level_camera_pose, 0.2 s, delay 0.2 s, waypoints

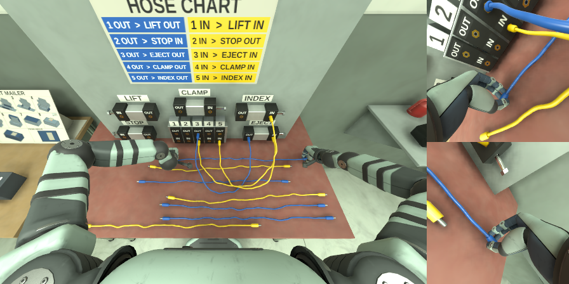R 480 701 398, 14 99 4, 3 -4 100, 8, tips 11 25 105, 21 45 106, 5 47 105, -8 34 50. L -198 700 386, -15 99 2, 11 4 -99, 8, tips 13 -27 105, 20 -47 105, 5 -47 106, -8 -34 50. Base. Head 0 54. Camera 1546, 0 81 58, 100 0 0
R620675349514599504503496600008t500500500i500500500m500500500r500500500 L451675347485599502511504401008t500500500i500500500m500500500r500500500 B500500500 E500500

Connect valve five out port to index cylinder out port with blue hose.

R620677349513599503503497600000t503518494i496490496m500493497r500501498 L451675346487599502511503401000t502485495i498507497m499509495r500499497
